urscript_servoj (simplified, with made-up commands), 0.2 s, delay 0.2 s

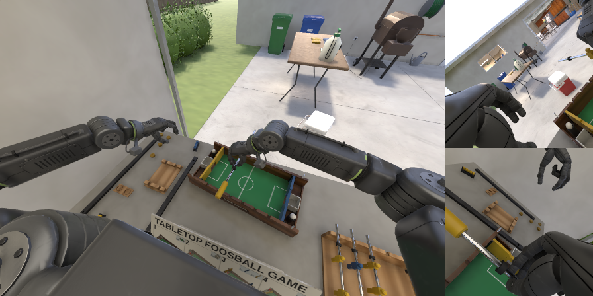R joints 77 18 -87 96 82 -54 -6, 449 102 223, -1 -1 -100, 11 99 -1, 3, tips 12 30 104, 20 45 105, 5 46 105, -9 36 47, -18 35 43. L joints 102 108 -112 129 74 -23 7, 432 359 290, 38 -14 -91, -86 31 -41, 35, tips 13 -16 104, 20 -63 106, 5 -63 105, -8 -33 56, -18 -33 50. Torso joints 792. Base. Camera 127 31 680, 62 24 -75, 36 -93 0
right: servoj([1.3497, 0.3095, -1.5257, 1.6839, 1.4319, -0.9363, -0.1131])
right: rq_move(246)
right: set_thumb([0.012, 0.030, 0.104])
right: set_index([0.020, 0.045, 0.105])
right: set_middle([0.005, 0.046, 0.105])
right: set_ring([-0.009, 0.036, 0.047])
right: set_little([-0.018, 0.035, 0.043])
left: servoj([1.7760, 1.8778, -1.9501, 2.2589, 1.2971, -0.4071, 0.1236])
left: rq_move(145)
left: set_thumb([0.013, -0.016, 0.104])
left: set_index([0.020, -0.063, 0.106])
left: set_middle([0.005, -0.063, 0.105])
left: set_ring([-0.008, -0.033, 0.056])
left: set_little([-0.018, -0.033, 0.050])
set_torso([0.792])
set_base([0.000, 0.000, 0.0000])

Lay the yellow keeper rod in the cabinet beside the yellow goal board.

right: servoj([1.2497, -0.0041, -1.5825, 1.3225, 1.3335, -0.8399, -0.1343])
right: rq_move(255)
right: set_thumb([0.014, 0.043, 0.100])
right: set_index([0.018, 0.039, 0.102])
right: set_middle([0.004, 0.041, 0.103])
right: set_ring([-0.009, 0.035, 0.047])
right: set_little([-0.018, 0.034, 0.043])
left: servoj([1.7773, 1.8772, -1.9505, 2.2618, 1.2916, -0.4081, 0.1297])
left: set_little([-0.017, -0.033, 0.050])
set_base([0.000, 0.000, 0.0003])
